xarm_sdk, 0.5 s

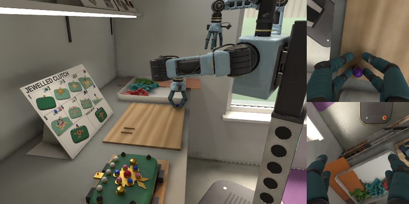R 365 -249 327, 0 0 -100, 0 100 0, 112, tips 19 -66 131, 19 66 131, -19 66 131, -19 -66 131. L 409 62 32, -9 11 -99, 79 62 0, 15, tips 19 15 131, 19 -16 131, -19 -17 132, -19 18 131. Base. Camera -167 1001 476, 58 -73 -36, -78 -62 0
right.set_servo_cartesian([365.0, -249.2, 326.6, 179.9, -0.1, -180.0])
right.set_gripper_position(850)
right.move_thumb(18.6, -65.8, 131.2)
right.move_index(18.6, 65.7, 131.2)
right.move_middle(-18.6, 65.7, 131.2)
right.move_ring(-18.6, -65.7, 131.2)
left.set_servo_cartesian([409.0, 62.5, 31.9, -179.8, -8.3, 128.2])
left.set_gripper_position(112)
left.move_thumb(18.5, 15.0, 130.9)
left.move_index(18.6, -15.9, 131.0)
left.move_middle(-18.6, -17.5, 131.6)
left.move_ring(-18.6, 18.0, 131.4)
base.move(0.0, 0.0, 0.0)

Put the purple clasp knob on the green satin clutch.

left.set_servo_cartesian([409.0, 62.6, 31.7, -179.8, -8.3, 128.2])
left.set_gripper_position(0)
left.move_thumb(18.5, 5.8, 130.9)
left.move_index(18.6, -6.7, 131.0)
left.move_middle(-18.6, -17.8, 130.3)
left.move_ring(-18.6, 18.2, 130.6)
base.move(-0.1, 0.1, 0.0)
